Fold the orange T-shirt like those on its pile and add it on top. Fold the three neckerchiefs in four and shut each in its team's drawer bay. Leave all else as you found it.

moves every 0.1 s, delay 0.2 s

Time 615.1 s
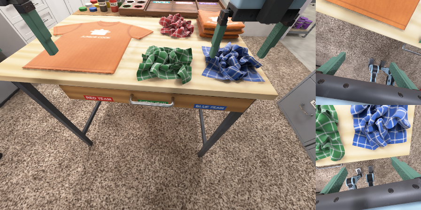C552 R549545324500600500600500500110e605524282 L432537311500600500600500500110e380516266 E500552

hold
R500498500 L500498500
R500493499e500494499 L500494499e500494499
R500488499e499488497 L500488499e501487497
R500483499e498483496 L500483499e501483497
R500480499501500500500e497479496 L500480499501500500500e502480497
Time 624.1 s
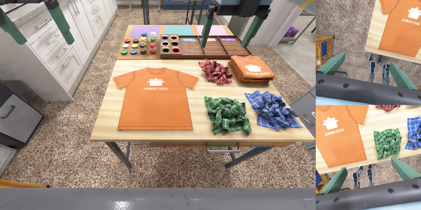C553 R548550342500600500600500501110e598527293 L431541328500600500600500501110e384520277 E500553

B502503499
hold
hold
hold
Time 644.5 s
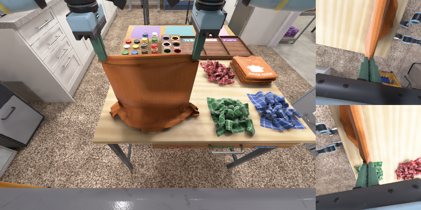C553 R530561343500600500498500600004e587518295 L457562342500600500501500400003e403519289 E500553

R500523515 L501522516
R500514509 L501513510
L500504503
hold
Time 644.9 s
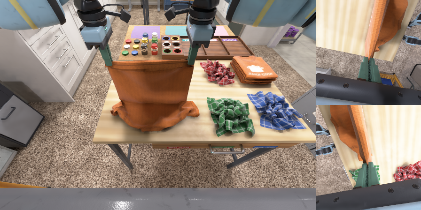C553 R529571350500600500498500600004e584524297 L457572349500600499501499400003e406523292 E500553

hold
hold
hold
hold
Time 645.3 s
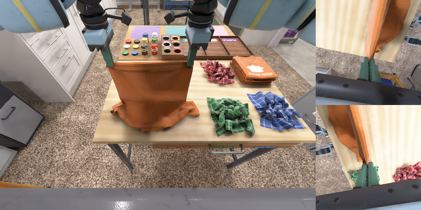C553 R529571350500600500498500600004e584524297 L457572349500600500501500400003e406524292 E500553

R500500500
hold
hold
hold
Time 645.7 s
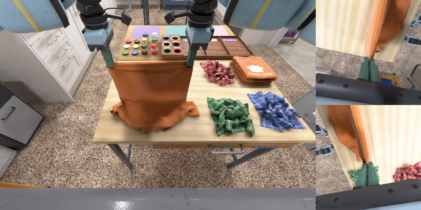C553 R529571350500600500498500600004e584524297 L457572349500600500501500400003e406523292 E500553

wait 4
B507500500
B521500500
B536500501
B548500501
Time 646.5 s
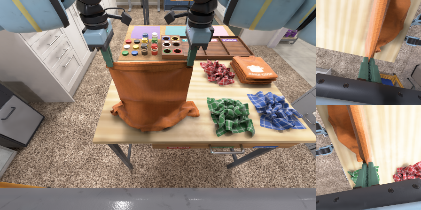C552 R529571351500600501498499600004e584524300 L457572350500600500501500400003e406524295 E500553

B554500501
B556500501
B552500502
B542500501
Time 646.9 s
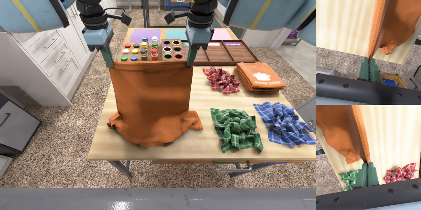C553 R529571350500600500498500600004e584524300 L457572349500600500501500400003e406523294 E500553

B529500501
B514500500
hold
hold
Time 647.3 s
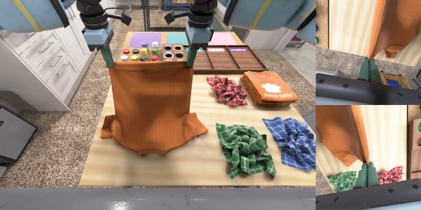C553 R529572350500600500498500600004e584524296 L457572349500600499501499400003e406523291 E500553

hold
hold
hold
hold
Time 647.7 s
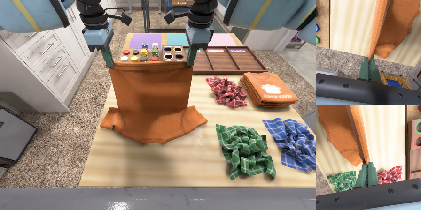C553 R529571350500600500498500600004e584524297 L457572349500600500501500400003e406523292 E500553

hold
R500512505 L501511506501500500500
R501524512501500500500 L502522513
R502528515 L502527516501500500500
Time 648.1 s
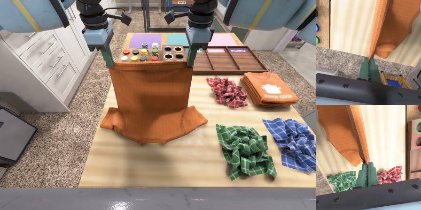C553 R529571351500600500498500600004e584525298 L457572350500600500501500400003e407524292 E500553

R502525514502501500500 L502525515502500500500
R502526513 L502524513502500500500
R502525513502500500500 L502524513502500500500
R501525512502500500500 L501525513502500500500
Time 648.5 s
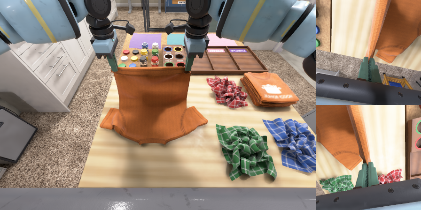C553 R530583357500600502499498600004e582531299 L458584356500600502501502400003e411531295 E500553

R500525511e494509502 L500525512502500500500e507510503
R500523509502500500500 L499523510502500500500e506508503
R500522509 L500521508502500500500
R501522509502500500500 L501520508502500500500
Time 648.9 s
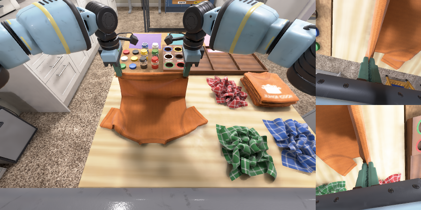C553 R530594362500600504499496600004e579536300 L458594361500600504501504400003e414535296 E500553

R501522508502500500500 L500521509502500500500
R501520507502500500500 L500520508502500500500
R500520506502500500500 L500520506502500500500
R500521506502500500500 L500519506502500500500
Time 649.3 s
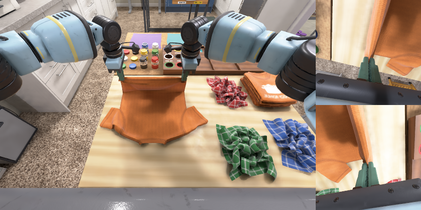C553 R530604365500600507499493600004e576542301 L458604365500600507501507400003e416541297 E500553

R501521507503500500500 L500518507503500500500
R501520506 L500518506
R501518506502500500500 L500518506502500500500
R501517506502500500500 L500518506502500500500
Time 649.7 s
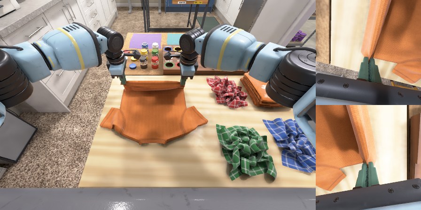C553 R530613368500600510499490600004e574547301 L458612368500600510501510400003e418546298 E500553

R501517506502500500500 L500518504502500500500
R500517505502500500500 L499517504502500500500e503506500
R499514504502501500500 L498516504502500500500e503505500
R499509502502500500500 L499509502502500500500
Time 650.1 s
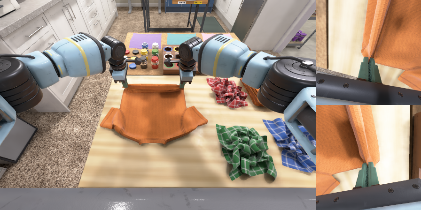C553 R531621371500599512499488599004e572552301 L458620370500599512501512401003e420550298 E500553

R500503501501500500500
L500500500
hold
hold
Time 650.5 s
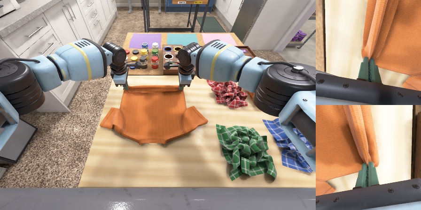C553 R531624371500599514499486599004e571553300 L458623371500599514501514401003e420551298 E500553

hold
R500500512504500500500 L501501511504500500500
R500500524509500500500 L501502523508500500500
R500501527511500500500 L500502527510500500500
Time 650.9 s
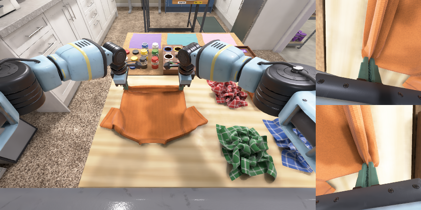C553 R531624374500599516499484599004e570553301 L458623373500599516501516401003e422551298 E500553

R500502525511500500500 L499501525511500500500
R500502523510500500500 L499500523511500500500
R499501521510500500500 L499501521511500500500
R500501518511500500500e496500500 L500501518511500500500
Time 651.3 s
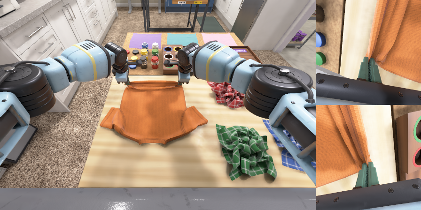C553 R530625384499595531499469595004e565556300 L457624384500595531501531405003e426554299 E500553

R500501515511500500500e502498500 L500501515510500500500
R500500511510500500500e508499500 L500500512510500500500
R500501507509500500514 L500502508510500500514
R500498505506500500508 L500499505507500500508
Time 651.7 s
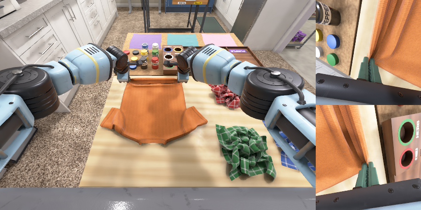C553 R530626391499589545500455589004e565556300 L457625390500589545501545411003e426555298 E500553

R500499503503500500514 L500499502502500500516
R500500502 L500500502
R500500501500500500514 L500501502500500500516
hold
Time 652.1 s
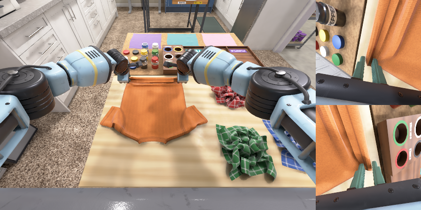C553 R530625393499586550500450586023e567556300 L457625392500587550501550413023e424555298 E500553

R500500500499500500512 L499500500500500500511
hold
R500503499
hold
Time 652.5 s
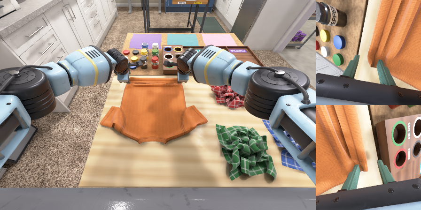C553 R530624393499587550500450587045e566556301 L457624392500586550501550414045e425555298 E500553

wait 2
R501501502 L500500503
R501499505 L500498506
R501497505 L501496505
R500494503 L501493503
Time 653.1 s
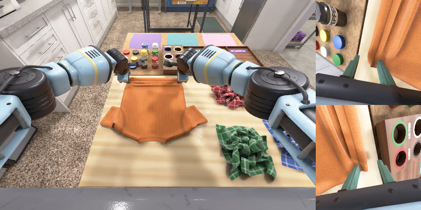C553 R530624394499587550500450587045e565556300 L457624393500587550501550413045e427556298 E500553

R500491501 L500490502
R499490500 L500489501
R500488499498500500500 L500488499497500500500
R500486496495500500500 L500486496495500500500
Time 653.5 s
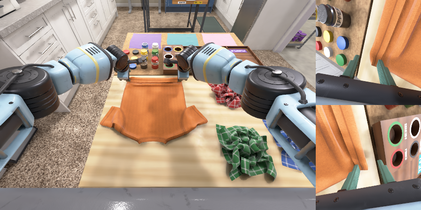C553 R530621395499587550500450587045e565554301 L457621394500587550501550413045e427554299 E500553

R501482492494500500500 L499482492494500500500
R502480489494500500500 L497479489494500500500e492482501
R502477487494500500500 L498477486494500500500
R501478487494500500500 L498477485494500500500
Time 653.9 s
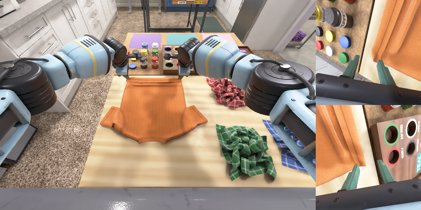C553 R531614392499590544500456590045e567550301 L457614392500590544501544410045e425548299 E500553

R501487491496500500500 L499486490
R500495497
L500501500499500500500
hold
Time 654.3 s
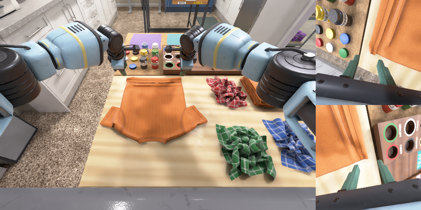C553 R531607388500593538499462593045e570546301 L457606387500592538501538408045e421544299 E500553

hold
R496501480497500500494e516492499 L503500481497500500494
R493501459494500500489e530487497 L505500463495500500489
R494500452493500500500e530489495 L505500454494500500500
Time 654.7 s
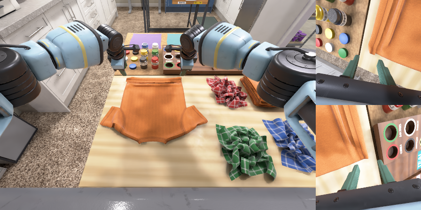C553 R531607387499593537499463593045e573544301 L457607386500593537501537407045e419543298 E500553

R494500454493500500494e524491495 L505500452493500500494
R494505455492500500500e519495496 L505504453492500500500
R495507455492500500495e517497496 L506505456492500500495
R495505457492500500500 L507503458492500500500
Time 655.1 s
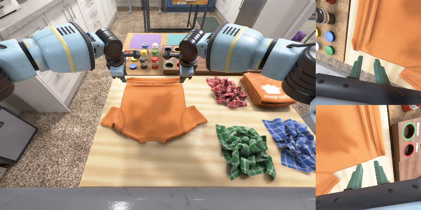C553 R528607369500596529499471596028e582541300 L459607369500595530501530405028e410540295 E500553

R496505460492500500494 L506505459492500500494
R496504462492500500500 L506507462492500500500e492498496
R495504464492500500494 L506507464492500500494e494498497
R494505466492500500500 L506506465492500500500e495500498
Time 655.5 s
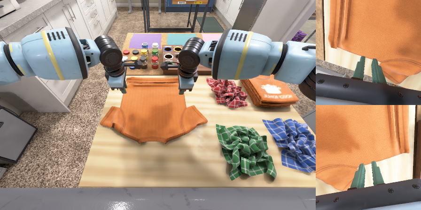C553 R526610351500598518499482598017e589540298 L462608350500598519501519402017e403539292 E500553

R494507468492500500497 L505507466492500500497e495502498
R495506471493500500500 L505507469492500500500e496502498
R495508473493500500500 L504508472492500500500
R495512475495500500500 L505511474
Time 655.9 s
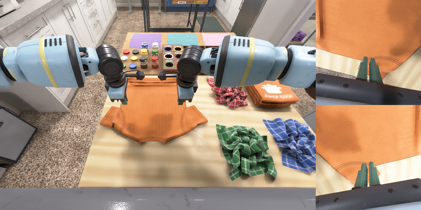C553 R524612334500600506499494600006e592540297 L465611333500600507501507400006e400538291 E500553

R494515477e500505500 L506514475498500500500
R495518477e500506500 L505517475
R496520478e500508500 L503518476
R497520481 L502518481
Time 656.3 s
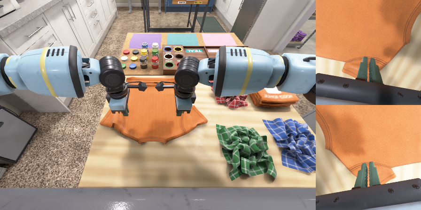C553 R522617323500600501499499600006e592543297 L467617322500600501501501400006e399542291 E500553

R497517485 L502517488
R498514491 L502515493
R499512496 L501513496
R499509498 L501510498
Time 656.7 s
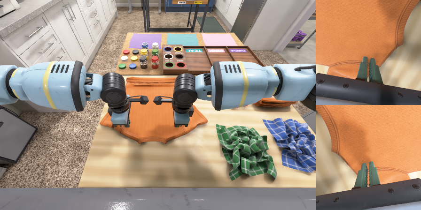C553 R521625316500600500499500600006e592546297 L468623315500600500501500400006e399545290 E500553

R500507498 L500508498
R501504495 L500504496
R502504490499500500500 L500501492
R502504484 L500502486e497498499
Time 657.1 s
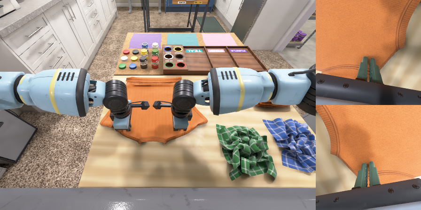C553 R520628314500600501499499600006e591548297 L468628313500600501501501400006e399547290 E500553

R502503478 L500502482e497498498
R502503474 L499502477e495500497
R501503473 L499503474e495502497
R501502472 L499503473e495503497
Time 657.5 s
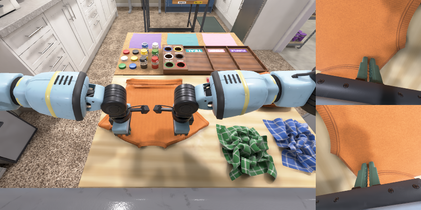C553 R521628309500600500499500600006e593548296 L469628308500600501501501400006e398547290 E500553

R501503473 L499503472e496503498
R501503475 L499503473e497503498
R502502477 L499503476e498503499
R502503482 L499503482
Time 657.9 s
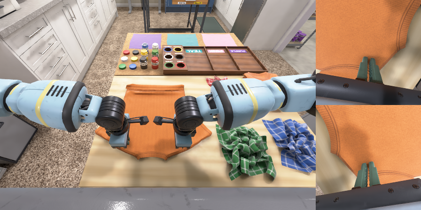C553 R521628296500600501499499600006e594549296 L469628296500600501501501400006e396548289 E500553

R502502487 L499502487
R501496493 L499495494
R501487497 L499485499
R501479501 L499478503
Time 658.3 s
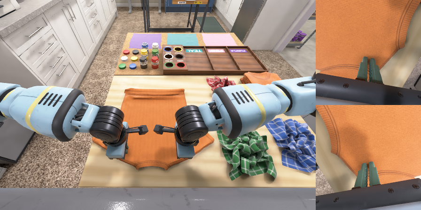C553 R522628290500600500499500600006e595549295 L469628289500600501501501400006e396548288 E500553

R501477502e502483500 L499477503
R501482505 L499482505
R501489507 L498490506
R502494510501500500500 L498494510
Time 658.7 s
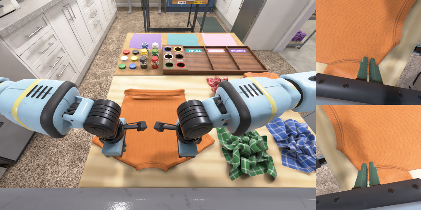C553 R522619290500600500499500600006e596543295 L468619290500600500501500400006e394542287 E500553

R502495513 L498495513501500500500
R502496517 L498496517e499494499
R503497521 L497496520e499494499
R503497524501500500500 L497497524e500496500
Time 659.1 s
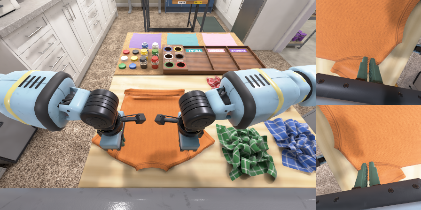C553 R523616295500600501499499600006e597541295 L467616294500600501501501400006e393541287 E500553

R502497526 L496498526501500500500e500498500
R502497530 L496498530e502498501
R503498533 L496499533e504499503
R503499536501500500500 L497499536e506500504
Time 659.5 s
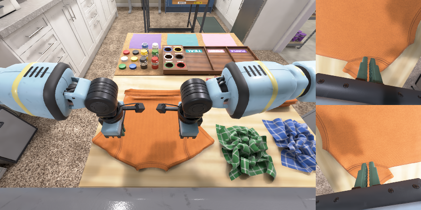C553 R524616306500600502499498600006e597541295 L466616306500600502501502400006e393540287 E500553

R503497539 L497498538501500500500e507500504
R503496543 L496497541
R505500544 L495500542
R505500547501500500500 L496499546501500500500
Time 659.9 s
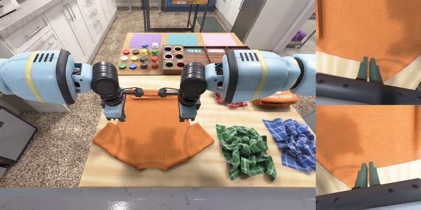C553 R525615322500600502499498600006e595541296 L464615322500600503501503400006e397540289 E500553

R505500547 L496499547
R503500532 L497499532
R501500512 L499500512
hold
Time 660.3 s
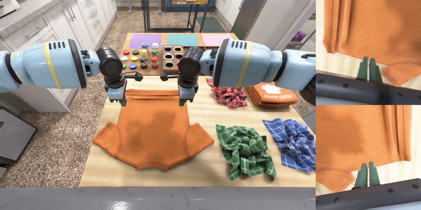C553 R527614340500600502499498600006e590543298 L462614339500600503501503400006e402542292 E500553

hold
hold
hold
R499507512501500500500e492501503 L502508513501500500500e509501504
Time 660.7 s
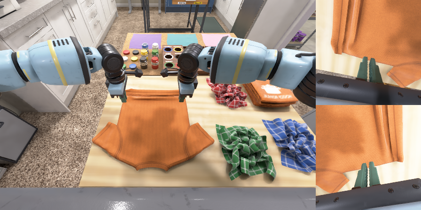C553 R527614343500600503499497600006e588544298 L462614342500600503501503400006e404542293 E500553

R498515524502500500500 L504516525502500500500
R497518526 L504518527
R497516522502500500500 L504516524502500500500
R498514515 L504514516
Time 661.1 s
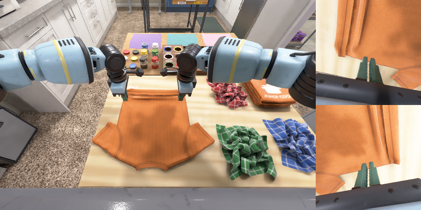C553 R526618350500600504499496600006e583546299 L463618349500600505501505400006e410545295 E500553

R499513509502500500500 L503512510502500500500
R500511505 L501511505
R500511502 L500511501
R500509501 L501510499
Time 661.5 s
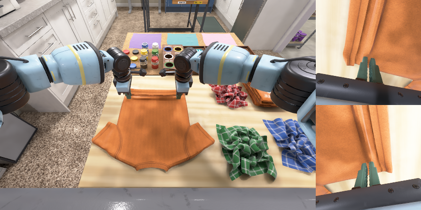C553 R525624356500600507499493600006e579550300 L464624356500600507501507400006e415549297 E500553

R500508500 L501509499
R500506499 L501506499
R500504499500500500510 L500504500500500500510
hold
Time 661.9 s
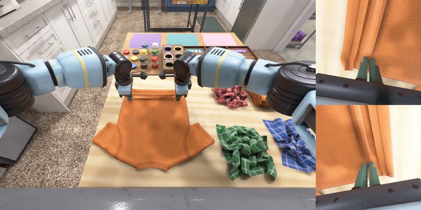C553 R525628356500600507499493600006e578552300 L464628355500600507501507400006e415551296 E500553

R501503500 L500503500
hold
R501503500500500500511 L500503499500500500511
L500503500
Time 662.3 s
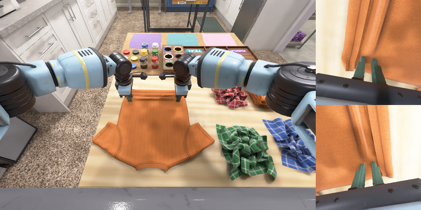C553 R525628356500600507499493600016e578552300 L464628356500600507501507400016e416551297 E500553

R501504500500500500510 L500504501500500500510
R501504502 L500504502
R501504503499500500511 L500504502499500500511
R500504504 L500503504
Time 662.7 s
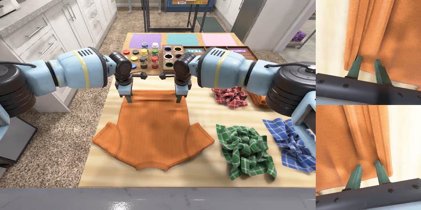C553 R526628357499600507499493600037e578552300 L464628356500600508501508400037e416551297 E500553

R500504504500500499511 L500503504500500500511
R500504505 L499503505
R500504505500500500510 L499504505500500500510
R500504507 L499503507
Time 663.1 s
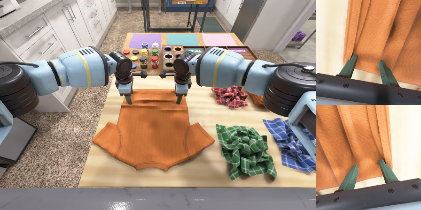C553 R526628358500600506499494600059e576552300 L464628358501600507501507400059e417551297 E500553

R500504507501500500511 L499503507501500501511
R501503509 L499503508
R501503508501500500510 L499503507500500500510
R500503509 L499503509
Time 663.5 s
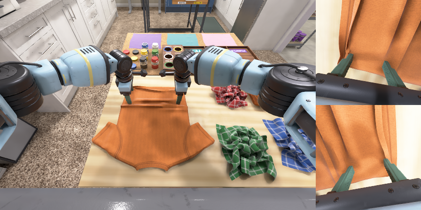C553 R526627361500600506499494600080e573553300 L464627361500600507501507400079e420552298 E500553

R500504509501500500510 L500503510501500500510
R500504511 L500502511
R500504511501500499511 L499503510501500500511
R500503512 L500502512
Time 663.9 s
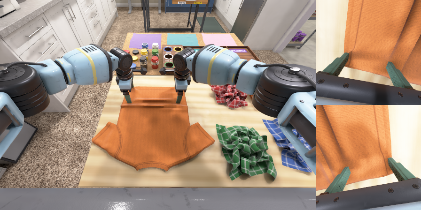C553 R526627364499600506499494600100e570554301 L464627364500600506501506400099e423553298 E500553

R501503510501500500500 L500502511
R501503507 L500501507
L500501503
hold
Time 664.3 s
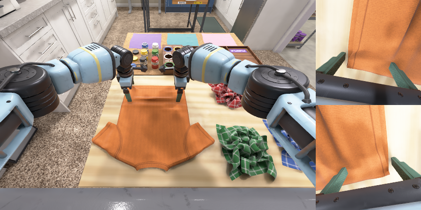C553 R526627368500600506499494600110e564555301 L464627368500600506501506400110e428554299 E500553

R500503502
R500503502501500500495 L500501501500500500495
R500495501501503500500e504492501 L501494500501497500500e498492501
R499483498502507500494 L502483499501493500495
R499477496502509500500 L502478498502491499500
